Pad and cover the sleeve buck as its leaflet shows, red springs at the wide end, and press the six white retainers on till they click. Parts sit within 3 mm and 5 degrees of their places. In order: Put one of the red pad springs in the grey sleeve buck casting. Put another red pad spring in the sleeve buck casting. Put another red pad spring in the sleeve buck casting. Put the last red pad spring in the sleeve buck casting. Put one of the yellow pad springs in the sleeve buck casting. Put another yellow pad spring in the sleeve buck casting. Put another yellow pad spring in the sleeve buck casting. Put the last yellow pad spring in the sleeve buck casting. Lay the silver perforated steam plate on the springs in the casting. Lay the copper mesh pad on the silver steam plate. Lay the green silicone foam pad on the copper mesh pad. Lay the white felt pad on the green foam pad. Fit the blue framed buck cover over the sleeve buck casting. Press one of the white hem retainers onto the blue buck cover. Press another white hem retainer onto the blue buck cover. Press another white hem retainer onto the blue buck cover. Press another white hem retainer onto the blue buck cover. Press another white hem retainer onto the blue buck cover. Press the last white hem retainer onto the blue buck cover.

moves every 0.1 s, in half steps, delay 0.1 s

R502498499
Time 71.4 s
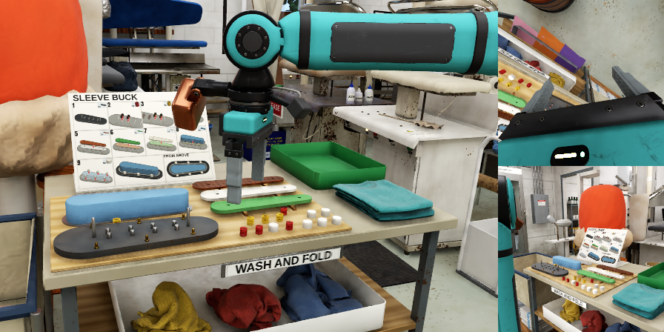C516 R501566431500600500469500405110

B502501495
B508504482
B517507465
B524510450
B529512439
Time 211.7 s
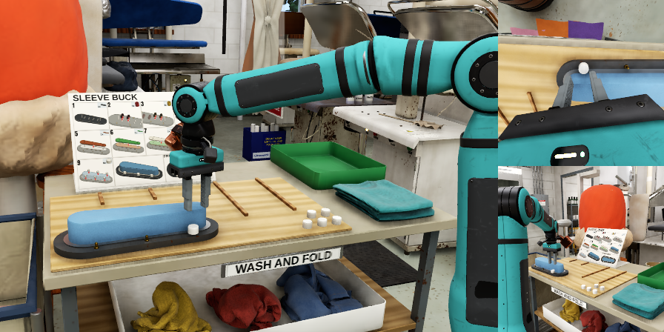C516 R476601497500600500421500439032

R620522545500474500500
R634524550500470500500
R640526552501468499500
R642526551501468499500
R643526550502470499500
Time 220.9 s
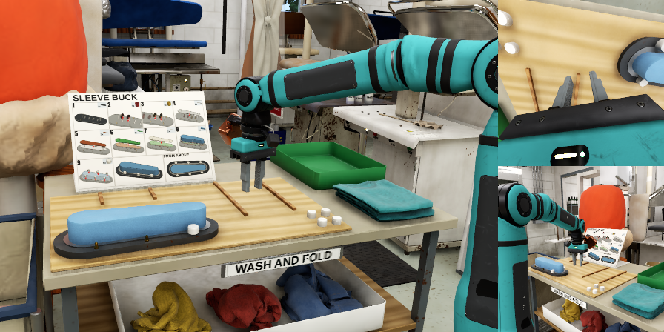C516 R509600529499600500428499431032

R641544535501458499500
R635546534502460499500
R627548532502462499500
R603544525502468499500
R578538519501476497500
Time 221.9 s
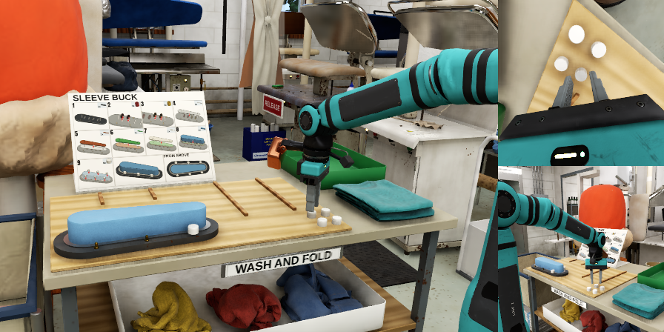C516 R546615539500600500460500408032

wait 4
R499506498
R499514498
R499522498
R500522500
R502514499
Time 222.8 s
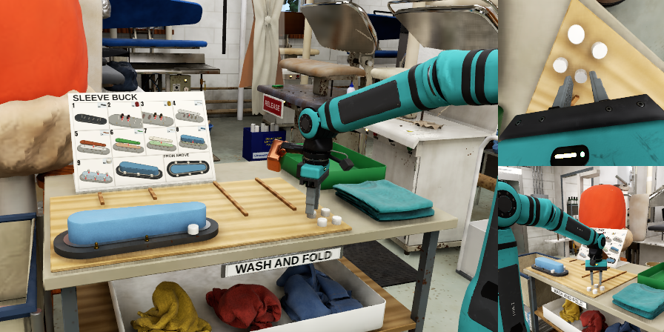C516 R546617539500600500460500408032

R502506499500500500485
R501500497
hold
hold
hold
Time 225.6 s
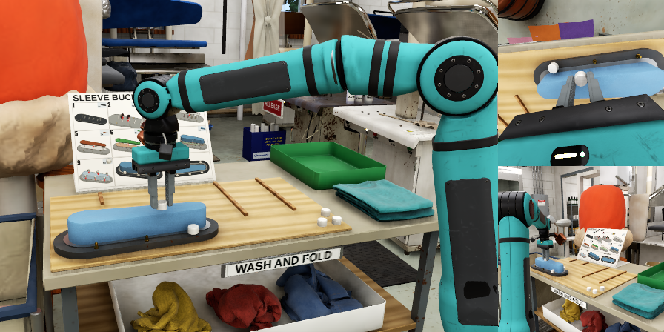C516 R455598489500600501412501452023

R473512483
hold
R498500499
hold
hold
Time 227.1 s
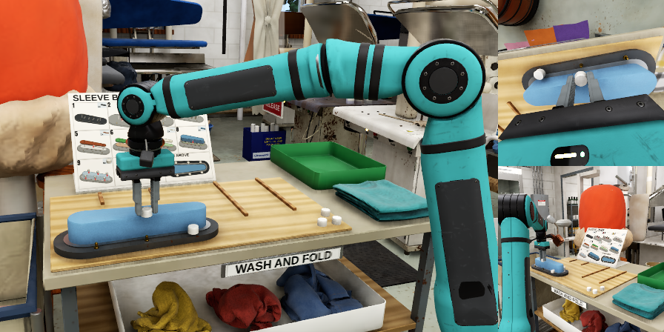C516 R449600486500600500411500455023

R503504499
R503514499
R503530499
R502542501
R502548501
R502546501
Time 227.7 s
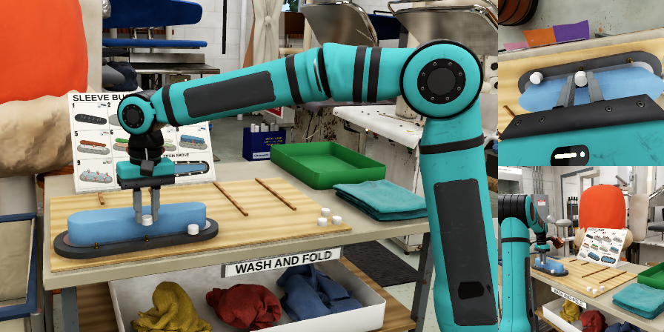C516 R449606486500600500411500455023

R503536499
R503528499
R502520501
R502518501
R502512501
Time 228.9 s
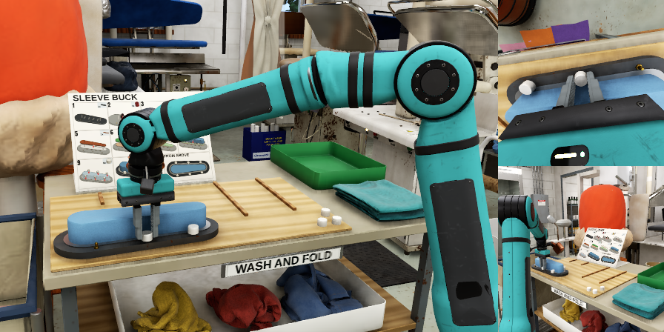C516 R449614486500600500411500455031

R503492499
R504486497
R503474499
R503450499
R505428503
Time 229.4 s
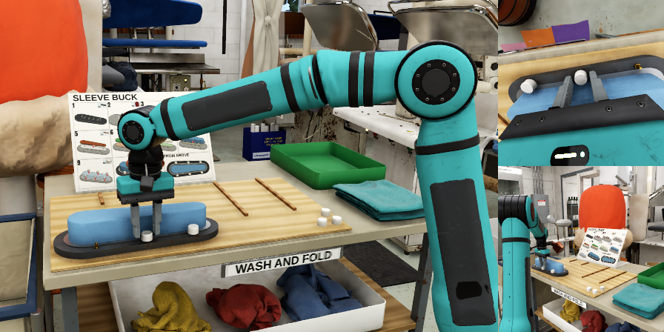C516 R449612486500600500411500455032

R515422505500498500500
R530434511500496500500
R556458522500490500500
R585478532500484500500
R613492544500478500500
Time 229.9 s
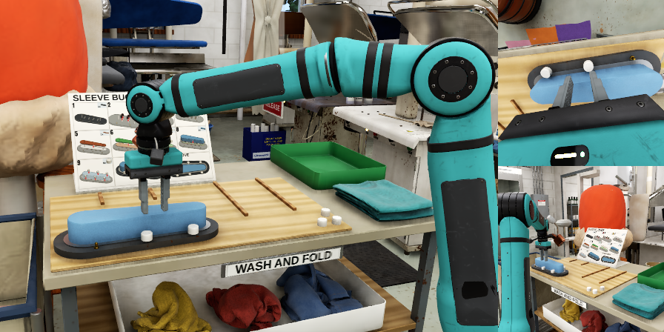C516 R455599488500600500412500452032

R630494551500474500500
R639496553500474500500
R642498554500472500500
R643498555501472498500
R643498555501472498500
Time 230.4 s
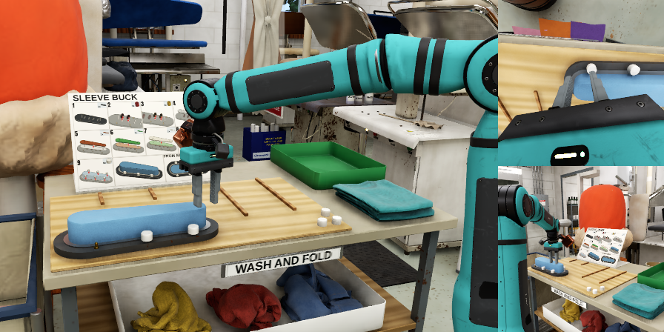C516 R483599499499600499423499436032

R641500554501474498500
R641504555501474499500
R642514555501472499500
R643524555501472499500
R643534554502472499500
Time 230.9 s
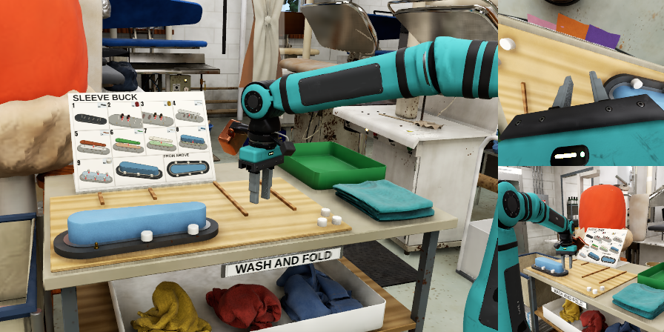C516 R513600511500600500438499421032

R641542554502472499500
R637546554502474499500
R629548551502476499500
R606544540502480499500
R582538531502484499500
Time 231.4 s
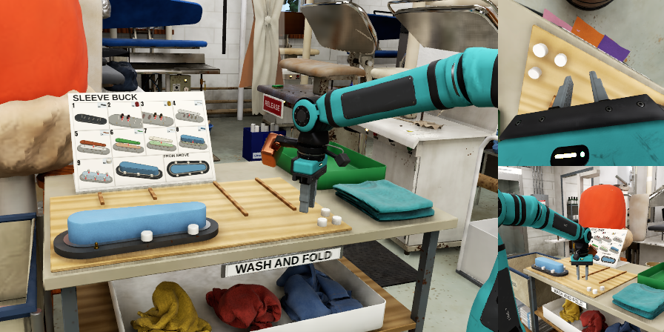C516 R542610522499600500455499411032

R549526518
R527516510
R510506502501498497500
hold
hold
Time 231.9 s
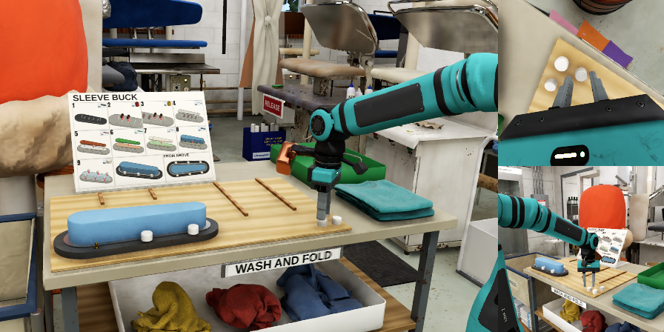C516 R551615526500600500460500408032

R500498500500500500500
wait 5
R501498497
R500498496
hold
hold
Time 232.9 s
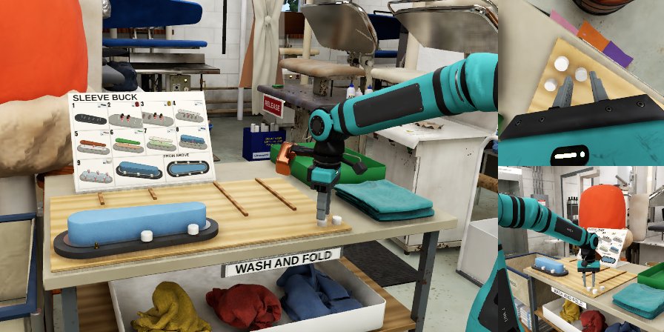C516 R551615526500600500460500408032

hold
R501506497
R501516497
R501522497
R500522500
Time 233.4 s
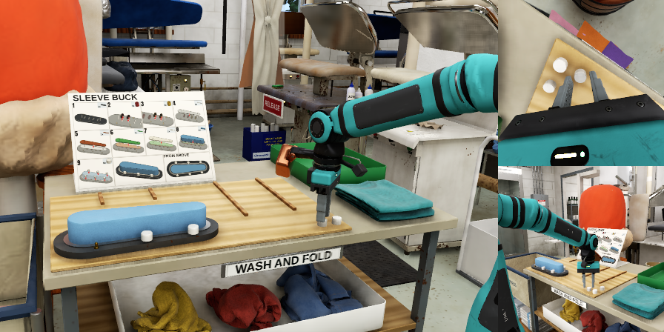C516 R551617525500600500460500408032

R500514500
R500506500501500502485
hold
hold
R501498497500500500500
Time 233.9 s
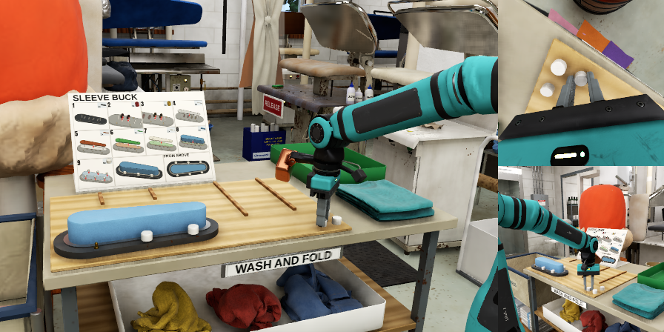C516 R551619525500600500460500408023

R501498497500500500492
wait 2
R502490499
R497478499
R486450497500502500500
R466424493500506500500
R436406489500514500500
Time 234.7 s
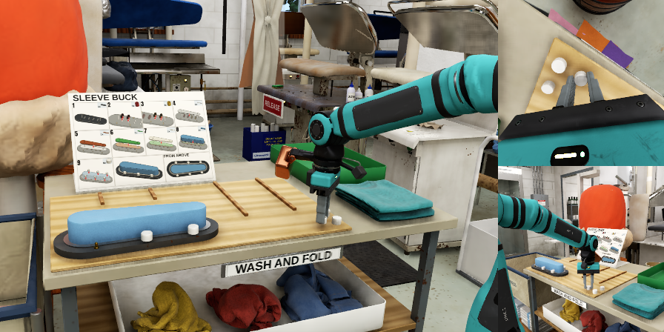C516 R550616525500600500460500408023

R405402484500520500500
R378422481500526500500
R360446478498528501500
R353472476498530501500
R349488474498530501500
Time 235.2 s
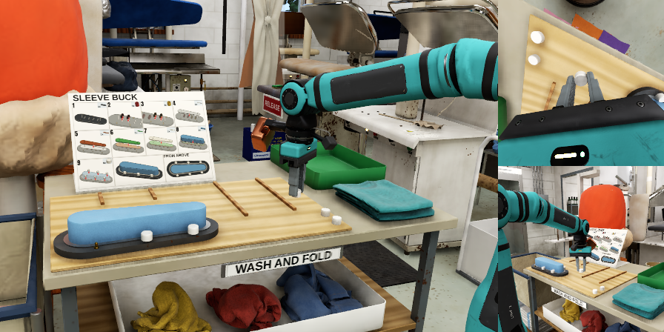C516 R529598522500600500447501415023

R351496474498530501500
R351500475500530503500
R350500476500530503500
R350500475501532501500
R350500475500532500500
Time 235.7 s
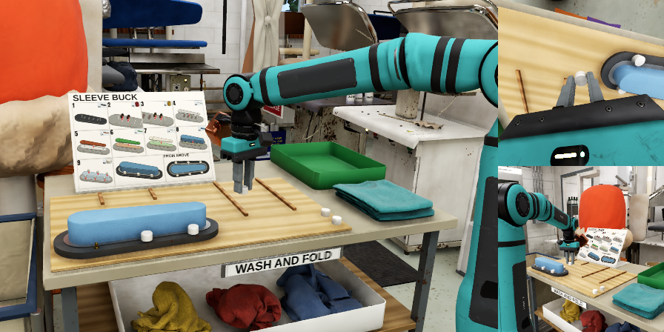C516 R497597518500600500429500430023

R350502475499530501500
R350504476499530502500
R351506476499530502500
R356508477499530502500
R365510478499528502500
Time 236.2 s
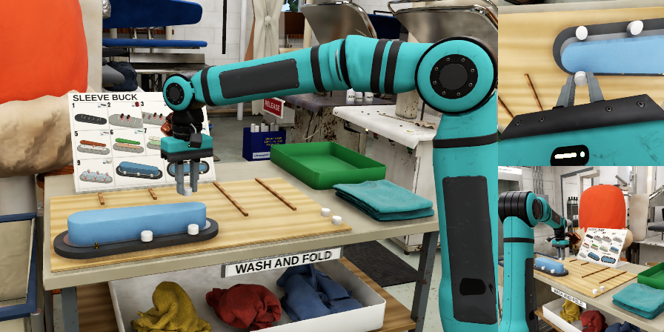C516 R464598512500600500415500448023

R389510482499524502500
R415508487500518500500
R449504492
R476502496
R493500497501502503500
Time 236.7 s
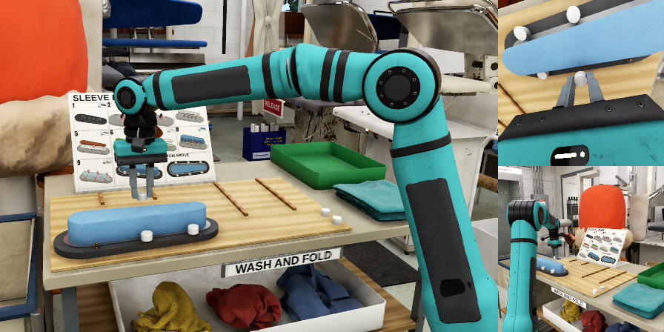C516 R441600509501600500407501463023

R500498500
hold
hold
hold
hold
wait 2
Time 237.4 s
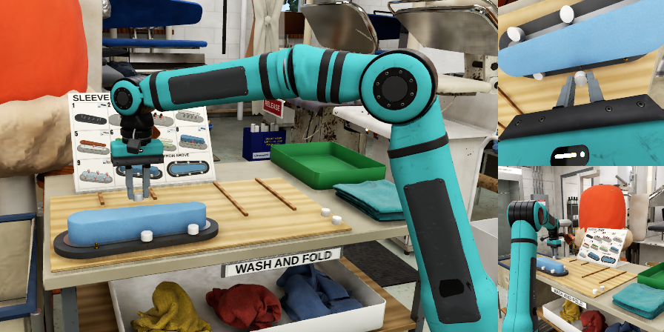C516 R440600509500600500407500463023

hold
R504496501
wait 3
R503506499
R503514499
R502530501
R502542501
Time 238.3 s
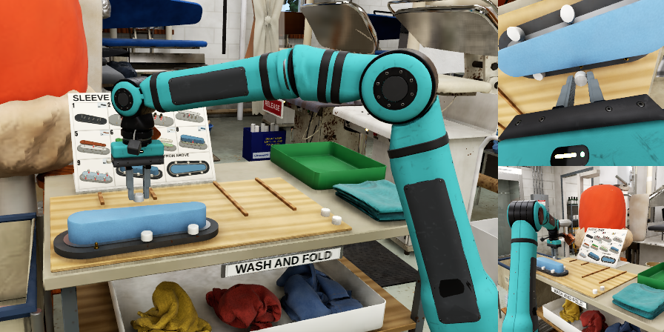C516 R440601509500600500407500463023

R502546501
R503544499
R504536500
R502528501500500500500
R502522501
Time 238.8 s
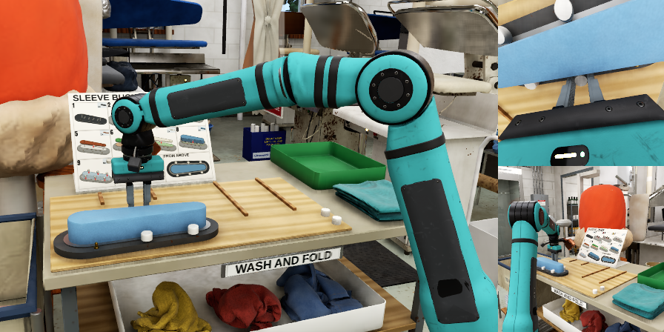C516 R440611509500600500407500463023

R502518501
R503512499
hold
hold
hold
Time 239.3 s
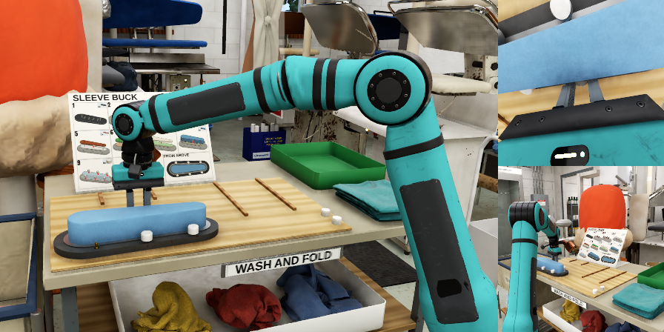C516 R440614509500600500407500463023

R504504501
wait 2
R502500501500500500514
R503498499500500500509
hold
R503490499
R502486501
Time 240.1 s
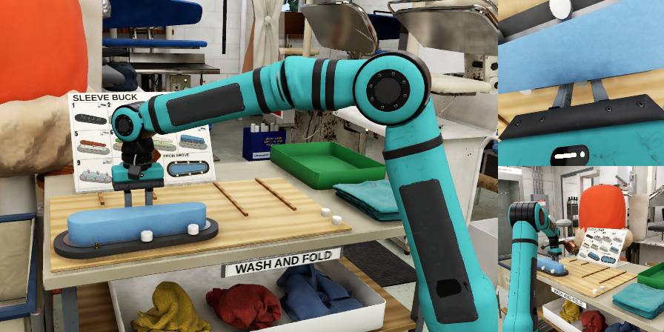C516 R440614509500600500407500463032

R502476501
R502450501
R503428499
R504422500
R508432501
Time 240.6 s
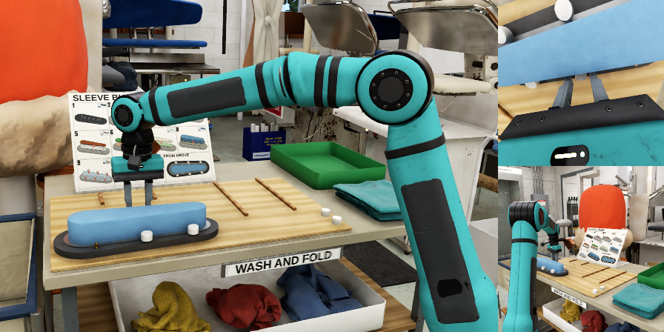C516 R440607509500600500407500463032

R525458508
R550478515500498500500
R585492525500496500500
R614496532500494500500
R638496538500494500500
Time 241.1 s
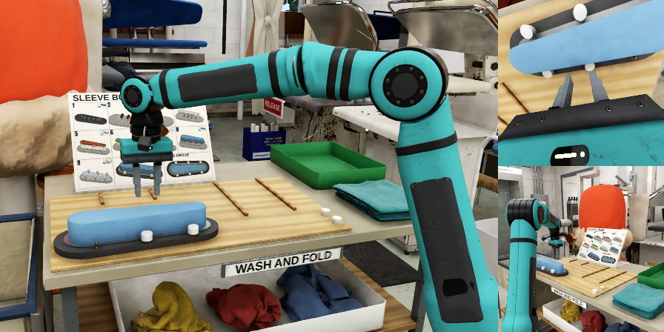C516 R447599511500600500407500462032

R649496542500494500500
R653496544500494500500
R653498545500494500500
R653498545501494498500
R654498544501492498500
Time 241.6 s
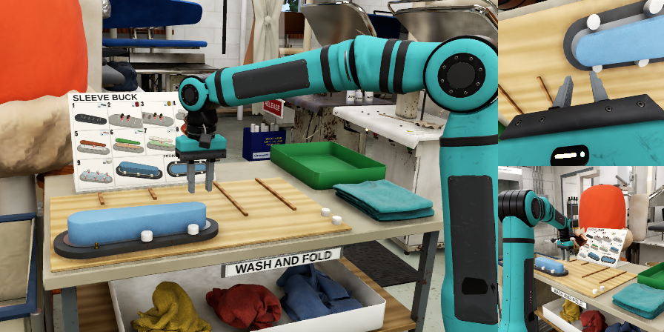C516 R478599520499600500409499458032

R654500544
R653504543501494498500
R653514543501494498500
R653524544501492498500
R653534544501492498500
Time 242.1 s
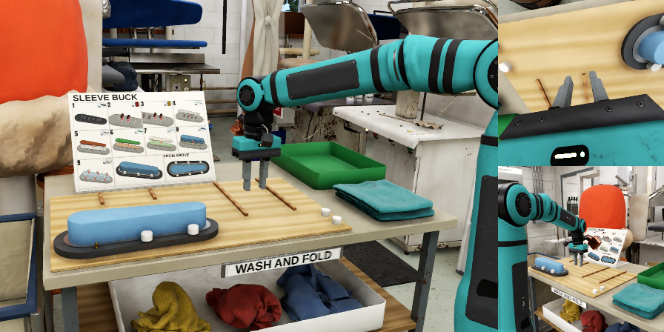C516 R511600529499600500411499454032

R653542544501492498500
R650546542501494498500
R643546540501494498500
R619544535
R591538526501496498500
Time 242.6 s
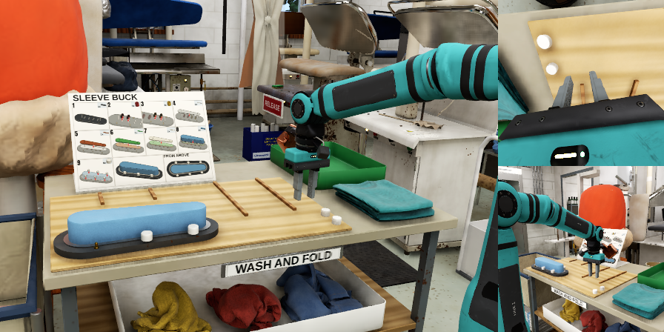C516 R543609539499600499414499449032

R558526516
R531514507
R512506503
hold
hold
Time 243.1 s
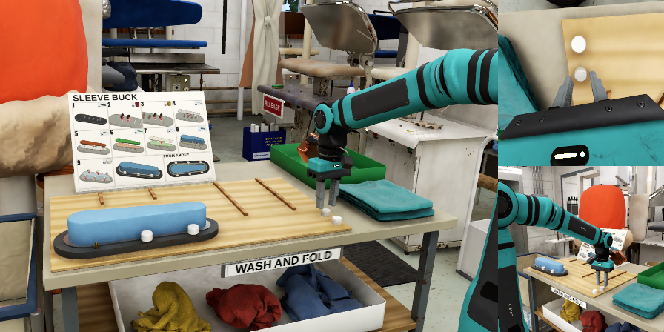C516 R555615543500600499415500448032

hold
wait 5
R500498496
R499498494
hold
hold
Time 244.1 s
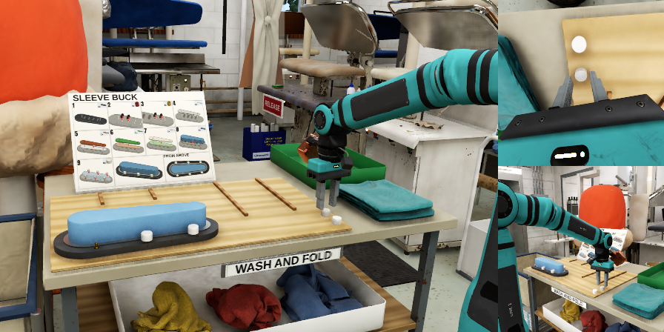C516 R555615542500600499415500448032

hold
R501506498
R501514498502500501500
R501522498
R501522498
R499516497
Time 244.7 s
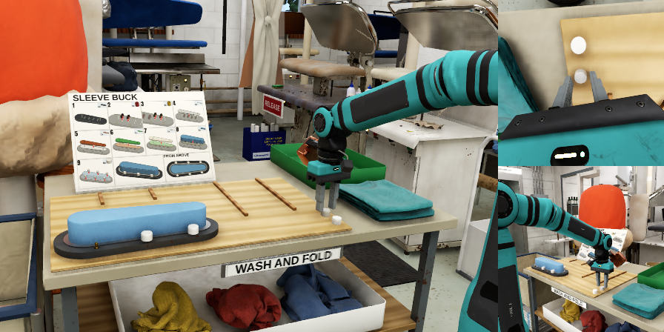C516 R555617542500600500415500448032

R499506497500500500485
hold
R501498498
hold
R501498498500500500492
hold
R501496498
R501490498
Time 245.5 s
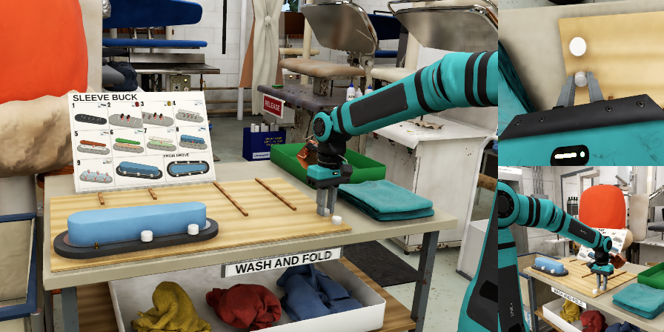C516 R555619542500600500415500448023

R497476498
R484450492
R463424487
R429406478500502500500
R398404468500504500500
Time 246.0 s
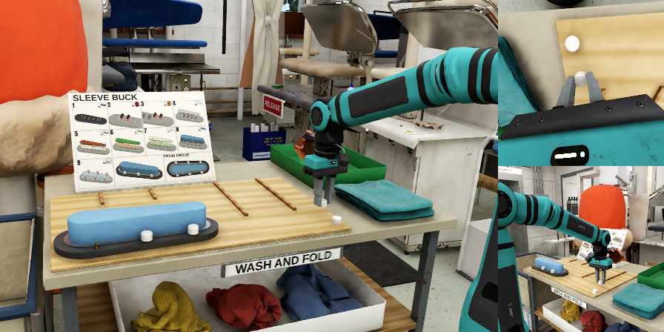C516 R551610541500600500415500448023

R370422459500504500500
R357446455500506500500
R350472452
R348488452499506502500
R348496451
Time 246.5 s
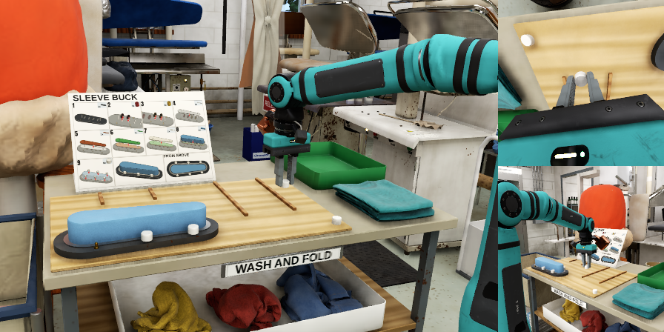C516 R523597533501600501413501451023

R348498452499506502500
R349500452499506502500
R347500452499506502500
R347500452499506502500
R347500453499506502500
